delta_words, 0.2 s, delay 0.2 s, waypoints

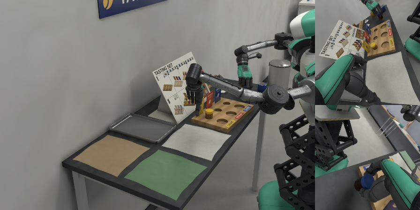R 487 765 1831, 0 100 -1, 6 -1 -100, 33, tips 15 22 124, 24 70 125, 6 70 125, -10 43 56, -22 42 51. L 159 654 1374, 0 100 0, -16 0 -99, 96, tips 15 12 123, 21 -106 124, 4 -106 125, -13 -107 122, -28 -104 102. Base. Camera 1676, -1 42 91, 100 3 0

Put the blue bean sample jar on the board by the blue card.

R left 64 down 2 near 35 cw 3 close 14t501516496i499494498m501492498r500499500l501499501 L away 1 ccw 1 B500500500
